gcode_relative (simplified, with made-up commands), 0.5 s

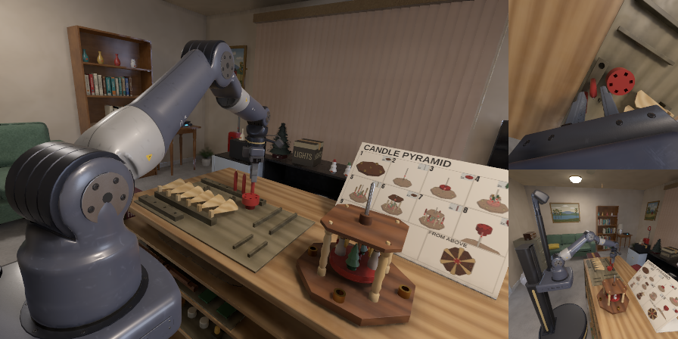R 665 152 980, -1 0 -100, -71 -70 0, 29. Base. Camera -52 -377 1287, 77 57 -30, 61 -79 7

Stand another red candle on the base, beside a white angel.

G91 G1 X0.6 Y0.1 Z-18.7
